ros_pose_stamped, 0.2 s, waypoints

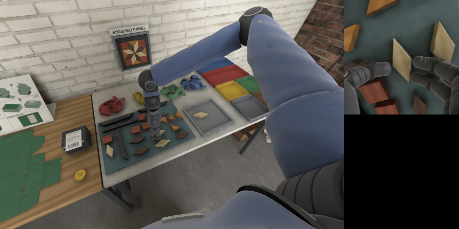R 630 -95 829, 0 0 -100, -96 29 0, 34, tips 0 -29 159, 15 28 161, -15 27 161. Camera 132 -30 1535, 63 -21 -74, -31 -95 0
pose: {position: {x: 0.6297, y: -0.0954, z: 0.8289}, orientation: {x: -0.595, y: 0.804, z: 0.000, w: 0.000}}
gripper: {position: 0.0343}
thumb: {thumb_x: 0.0000, thumb_y: -0.0293, thumb_z: 0.1590}
index: {index_x: 0.0152, index_y: 0.0279, index_z: 0.1606}
middle: {middle_x: -0.0152, middle_y: 0.0272, middle_z: 0.1605}

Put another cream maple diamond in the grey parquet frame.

pose: {position: {x: 0.6294, y: -0.0957, z: 0.8241}, orientation: {x: -0.589, y: 0.808, z: -0.002, w: 0.000}}
gripper: {position: 0.0348}
thumb: {thumb_x: 0.0000, thumb_y: -0.0295, thumb_z: 0.1590}
index: {index_x: 0.0152, index_y: 0.0274, index_z: 0.1605}
middle: {middle_x: -0.0152, middle_y: 0.0271, middle_z: 0.1606}
